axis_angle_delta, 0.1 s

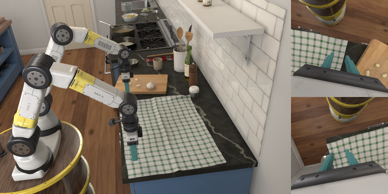R 564 -242 87, 0 0 -100, -1 100 0, 46. L 560 320 89, 0 0 -100, 0 100 0, 44. Camera 582 -1185 939, 5 86 -51, 99 -10 -7

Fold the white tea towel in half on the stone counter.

right position: -1.3 -1.4 -3.3; rotation: 0.00 0.03 1.00 1.5
left position: -2.5 -0.5 -3.4; rotation: 0.00 0.03 1.00 1.5
